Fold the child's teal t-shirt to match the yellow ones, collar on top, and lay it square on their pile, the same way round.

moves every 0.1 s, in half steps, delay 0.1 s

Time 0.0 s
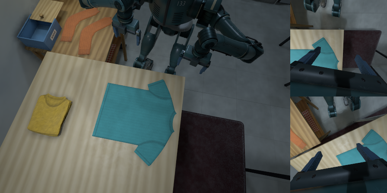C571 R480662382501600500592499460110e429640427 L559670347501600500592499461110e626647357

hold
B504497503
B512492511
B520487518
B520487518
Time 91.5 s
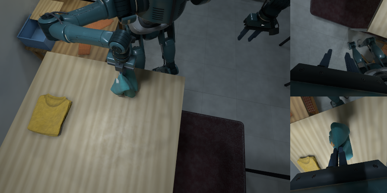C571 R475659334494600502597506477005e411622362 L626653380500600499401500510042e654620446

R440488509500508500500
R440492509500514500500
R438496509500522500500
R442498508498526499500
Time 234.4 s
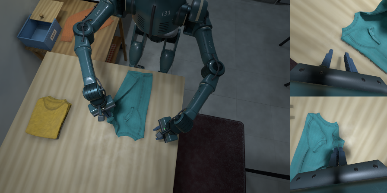C571 R456697290513596476412500452004e430645375 L518705267457590488473500596036e582657337

L503496513501504498500
L503494519499506498500
L505492528499508498500
L507490537501510498500
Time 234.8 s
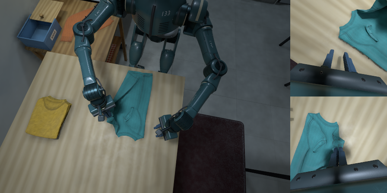C571 R456697290513596476412500452004e430645375 L518704271458590489476501597031e585657337

L505486545501512498500
L503486552501514498500
L501486558499518496500
L502486563499518496500
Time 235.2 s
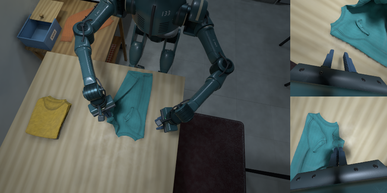C571 R456697290513596476412500452004e430645375 L519701281459591493485501599031e593656339

L499488566501518496500
L499490566501520496500
L497494565500520494500
L495496565500520494500
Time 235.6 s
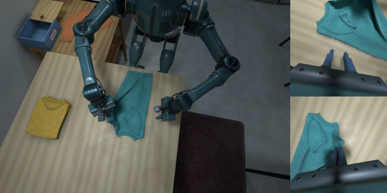C571 R456697290513596476412500452004e430645375 L519699294461592498499502600031e599655341

L493500566501520496500
L490500563501520496500
L485502566502520494500
L480502567500520494500
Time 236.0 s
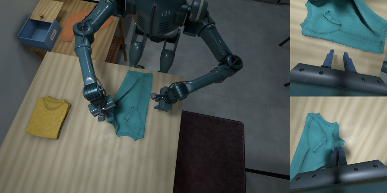C571 R456697290513596476412500452004e430645375 L517699310465594503515502599031e603654342

L476502566499520496500
L473502565499520496500e487494495
L471502565501520496500
L466504566501520496500
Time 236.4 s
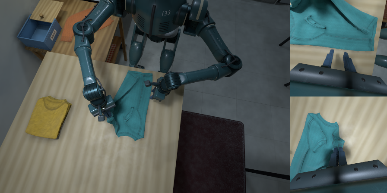C571 R456697290513596476412500452004e430645375 L511699324469595507530502595031e600653341

L467506564501520496500
L465506561499520496500
L464506559499520496500
L464508557499518496500e457492491
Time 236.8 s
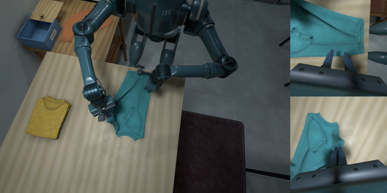C571 R456697290513596476412500452004e430645375 L505700335473596511542501591031e595653340

Re502502501 L464510551499516496500
L465514549499516496500
L464516542501514498500
L467526539501512498500
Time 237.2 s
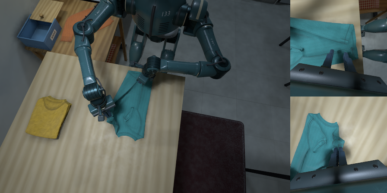C571 R456697290513596476412500452004e431645375 L496703347478597513553500585031e584652337

L470524529501508498500
L473522526501508498500
L478518519501506498500
L484514514500506500500
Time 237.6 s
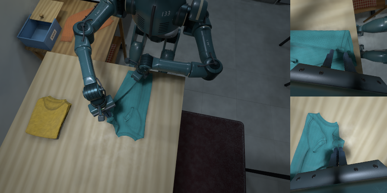C571 R456697290513596476412500452004e431645375 L491708352480597515558499582031e578654337

L489510510
L492506506500502500500
hold
hold
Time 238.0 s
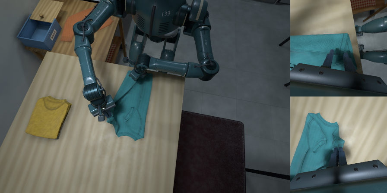C571 R456697290513596476412500452004e431645375 L489709354481597515560499580031e575655336

hold
L501504498498500499495
L501508498
L501516498499498498500
L502522499
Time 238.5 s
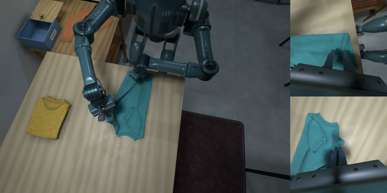C571 R456697290513596476412500452004e431645375 L489710354481597514560500580026e574655336

L502524499499496498500
L502522499
L501522498499498498500
L501522498499498498500
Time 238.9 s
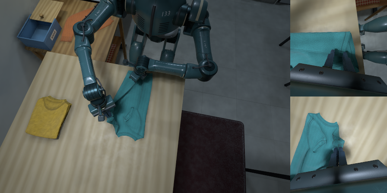C571 R456697290513596476412500452004e431645375 L489715354482598513558499582026e574657336

L501520498
L501512498500498500500
L501506498
hold
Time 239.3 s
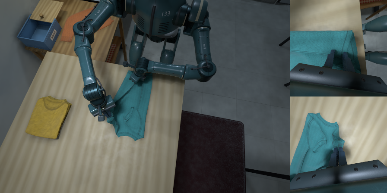C571 R456697290513596476412500452004e431645375 L489719353483598513557499582026e573659337

hold
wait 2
L500504500
L500506500
L499508502
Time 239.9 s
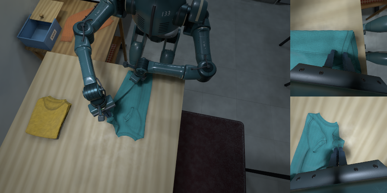C571 R456697290513596476412500452004e431645375 L489720353483598513557499582026e573659337

L498506501
L498506501
L498506499
L500506500
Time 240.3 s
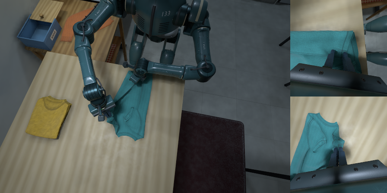C571 R456697290513596476412500452004e431645375 L489721353483598512557499582026e573659337

L499506502
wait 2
L500506500500500500490
L500506500500500500490
L500506500500500500490
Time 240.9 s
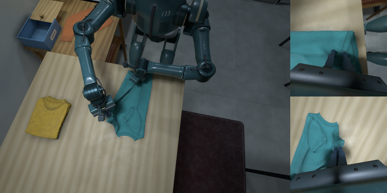C571 R456697290513596476412500452004e431645375 L489721353483598512557500583020e573660337

L500506500500500500492
L499506502500500500492
hold
L502506501501500498495
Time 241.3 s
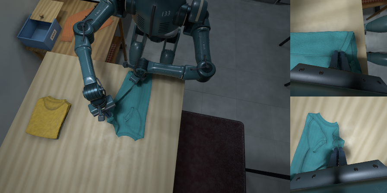C571 R456697290513596476412500452004e431645375 L489721353483598512556500583008e573660337

hold
L500506500
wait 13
R500500500 L499504502
L499500502500498500500
R500500500 L497494503499496502500
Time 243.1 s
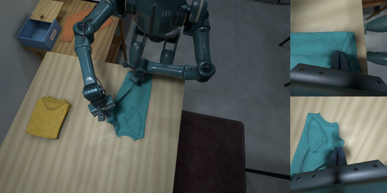C571 R456697290513596476412500452004e431645375 L489721353484598512556499583002e573659337

R501502502 L495488503501492502500
L492478506502490501500
R501502502499498502500 L492472508502488501500
R501500504 L489472510499488502500
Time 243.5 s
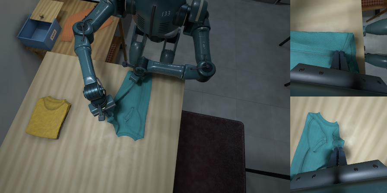C571 R456697290513596476412500452004e430645375 L488717354482598512551499586002e572658336

R503500505 L487476511499488502500
R503502505 L482478514500488500500
R501502502500498500500 L479478515502488501500
R501502504 L477480517502488501500
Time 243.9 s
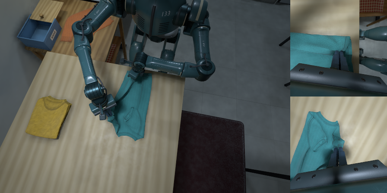C571 R457697291512596476413499451004e429645376 L484712357480598510544500590002e569655337

R503502505 L477484519501488502500
R503502505 L472486520499488502500
R501500504500498500500 L473490518499488502500
R501502504 L473494518502488501500
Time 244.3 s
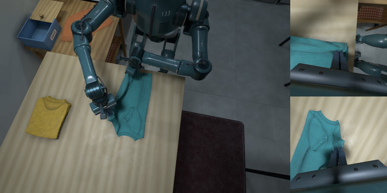C571 R457698292513596476413499450004e428645376 L480709360479597509536500593002e565654337

R501502504 L473498516501488502500
R503502503 L471502515499488502500
R501502502 L474506514499488502500
R501500502500498500500 L478506513502490501500
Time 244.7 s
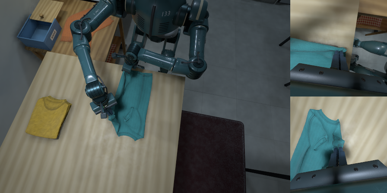C571 R457698293513596476414499449004e427645377 L474709363477597507528499596002e559653338

R501500502 L483504510502492501500
R501500502 L488504507500494500500
L493504504
L496502501499498502500
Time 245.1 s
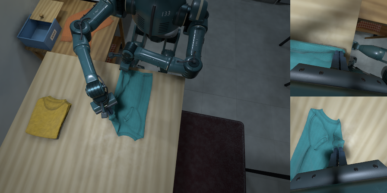C571 R458698293513596476414499449004e427645377 L470710366476597506522499598002e555654339

hold
hold
hold
R498502499 L500500500
R495502497 L498500499
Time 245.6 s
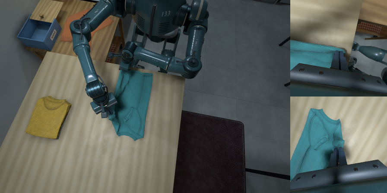C571 R458698293513596476414499449004e427645377 L469710366475597506521499598002e555654339

R487502493502500501500 L492502498
R484504492 L490504497500498500500
R479506492502500501500 L488506499
R479508494502500501500 L488506499501498502500
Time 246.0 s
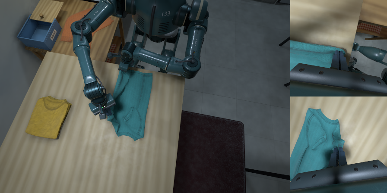C571 R455699292513597477414499449004e428645376 L468710365476597506521499598002e554654339

R479510494 L486506498
R480512497502500501500 L486504496499498502500
R480514499 L486504496
R480516499501500502500 L488506497499498502500
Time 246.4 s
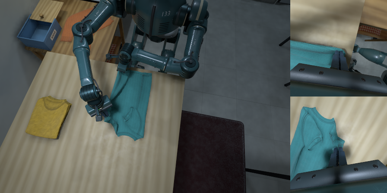C571 R451701291513597479414500449004e429647376 L465711365474596506520499598002e552655339

R482516499 L488506497
R485516500 L488504497502498501500
R489512501502500501500 L492502498
R494510500 L494502498
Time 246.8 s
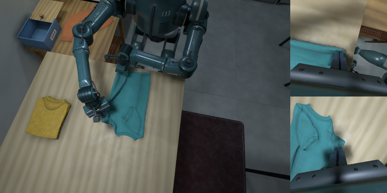C571 R447704291512597479414499448004e428649376 L463712364474596506519499598002e550656340

R498504499
hold
hold
hold
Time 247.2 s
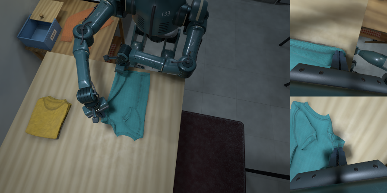C571 R446705291511597480414500448004e429650376 L462713364474596506518499598002e549656340

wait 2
R502498499
R505496497 L501498498
R509494496498500499500 L501496496498498499500
R512492495 L503494495
R517488492498498499500 L504494493499498498500
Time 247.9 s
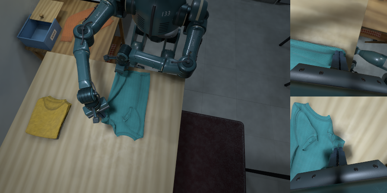C571 R447704290512597480414499448004e429649375 L462712363474596506518499598002e550656340

R521488489498498499500 L506492491
R526488488 L506492491501498498500
R528490489499500498500 L508494492499496496500
R530492489497498497500 L510496492499496496500
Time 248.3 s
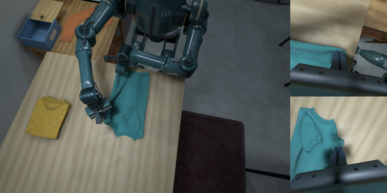C571 R451702288512597479415499448004e432649374 L464711362475597505517499599002e550655340

R527496491 L512498495499498498500
R529498491496500499500 L514498493499498498500
R531502494 L516500496499498496500
R531504494498500499500 L517502498499498496500
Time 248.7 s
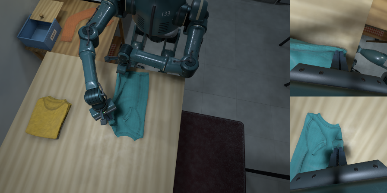C571 R458701286514596477415499447004e436648373 L466710360477597503515500599002e552653339

R533508494 L518504496499498496500
R533508494499500498500 L520504495499498496500
R530510495 L519504497501500496500
R530510495498500499500 L519506499499500496500
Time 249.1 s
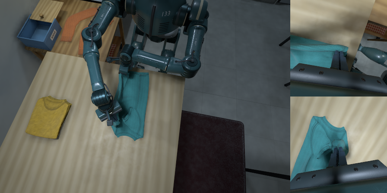C571 R464702285514596476415499447004e439649371 L470711360480598503513500599002e554653339

R528512495496500499500 L519506499499498496500
R524512496 L518506496499498496500
R519514499 L516506496501498496500
R519516499 L515508498499500496500
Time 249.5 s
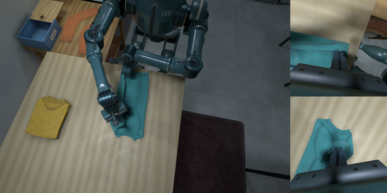C571 R470705284515595474415499447004e442650371 L474712359483599502512500599002e556653338

R517518498 L513512499499500496500
R517520498 L513514499499498496500
R515524498 L513516499501498496500
R513524499 L511516499501498496500
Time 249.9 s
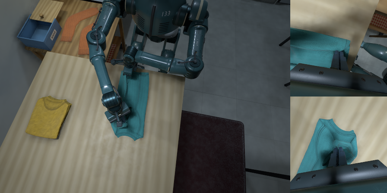C571 R474708284515595474415499447004e444652370 L477714359486599502512500599002e557653338

R511524499 L509516498
R508520500 L507512498499500498500
R506516500 L507510498499500498500
R504510501 L502508499
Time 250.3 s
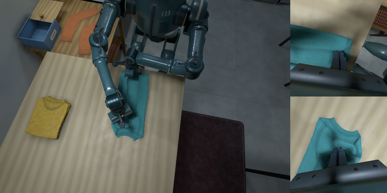C571 R476713284515595474415499447004e446655369 L479717359488599502511499599002e558655338

R502508501 L502506501
hold
hold
hold
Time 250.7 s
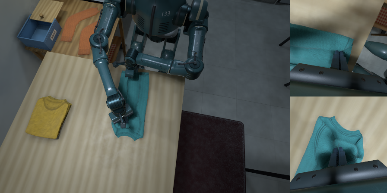C571 R476715284515595474415499447004e446656369 L479718359489599501511500599002e558655338

hold
R502498499
R504496499
R509494498
R513494499
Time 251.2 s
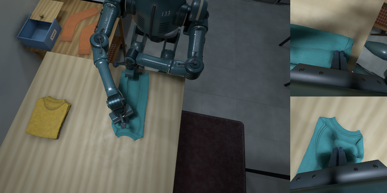C571 R477714284515595474415499447004e447656369 L479718359489599501511500599002e558655338

R513496497
R513498497
R513502497
R511506499
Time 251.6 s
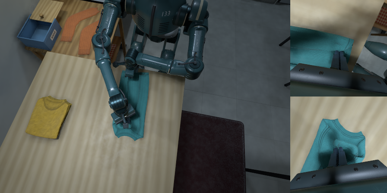C571 R480714283515595474415499447004e450656369 L479718359489599501511500599002e558655338

R506508500
R506506500
R504504499
hold
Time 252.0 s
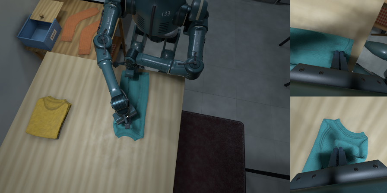C571 R482715283515595474415499447004e451656369 L479718359489599501511500599002e558655338

hold
hold
R500500500500500500532 L500500500500500500534
hold
hold
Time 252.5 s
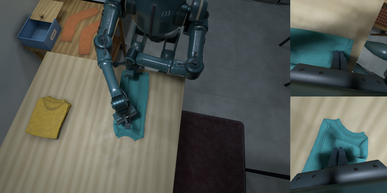C571 R482715283515595474415499447010e451656369 L479718359489599501511500599004e558655338

hold
hold
hold
hold
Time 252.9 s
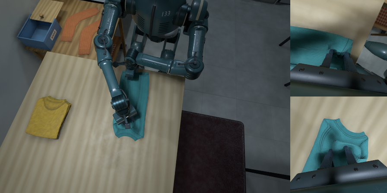C571 R482715283515595474415499447036e451656369 L479718359489599501511500599036e558655338

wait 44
R500498500
R500496500 L500498500
R500496500 L500496500
R500494500 L500494500
R500492500 L500492500
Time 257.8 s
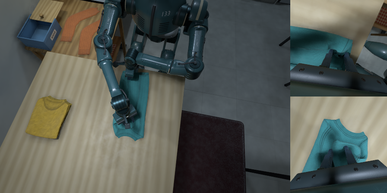C571 R482714283515595474415499447036e451656369 L479718359489599501511500599036e558655338

R500492500 L500490500
R499494502 L500492500
R499494502 L502490499
R499490502 L502484499500498500500
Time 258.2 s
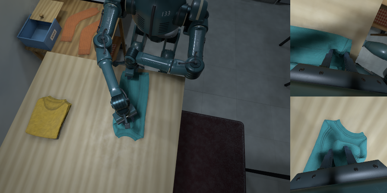C571 R482713283515595474415499447036e450655369 L479716359489599501511500599036e558654338

R499486502 L504478499
R498482501 L507472498501498502500
R498478501499500498500 L509470496
R496476501 L512470495501498504500
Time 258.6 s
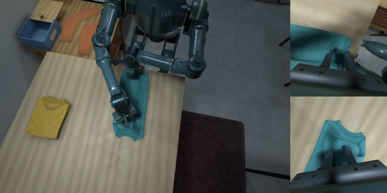C571 R481710284515595474415499447036e450654369 L480712358488599502510500600036e559652338

R493478502 L513472491499498504500
R493480502498500499500 L519476484501496504500e534484497
R489484501 L527480474500494506500
R484486500497498497500 L537480462500494506500
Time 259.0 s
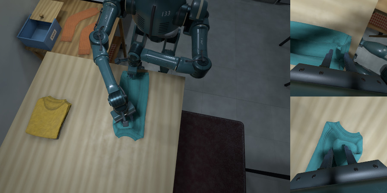C571 R480706284516595473415499447036e447651369 L483706356485599502508500600036e565649337

R480490499495498497500 L542480451500494506500
R472490497495500497500 L545482439500492508500
R470492494497498497500 L545486431500492508500
R469494492497498497500 L544488427500494508500
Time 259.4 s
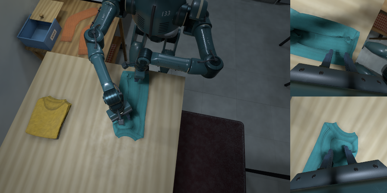C571 R476703284518594470415499447036e441650371 L491702346479598501503500600036e578648337

R467496491497500497500 L540490428500494508500
R467498491495500497500 L535494431500492506500
R471500490495498497500 L528498431500492506500
R473502491495498497500 L522500431500492508500
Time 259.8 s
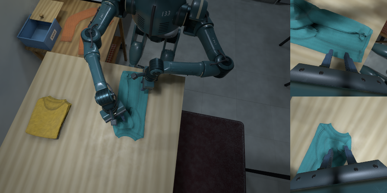C571 R469702282521592467416500446036e438650372 L500700331474597500498500600036e590650339

R478506490 L519500428498490508500
R480510491496498499500 L517500428498490506500
R484514490496498499500 L515500425498490506500
R486516490497500497500 L514500423498490508500
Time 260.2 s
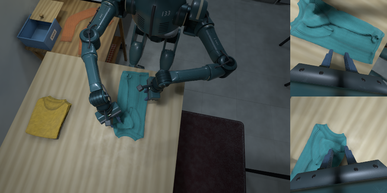C571 R464703280523591465417499445036e436653372 L505700315468595497491500600036e594653339

R492514492497500497500 L510500424498490508500
R491510494 L507500425498490506500
R493506494498498499500 L503500426498490506500
R497506497 L500500428498490508500e477500494
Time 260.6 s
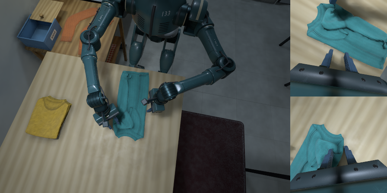C571 R462706278524590463417500445036e436654372 L507700300465593495484500599036e593654339

L495502433498490508500
L491506438498492506500
L488512443499492504500
R501500498 L485516448499492504500
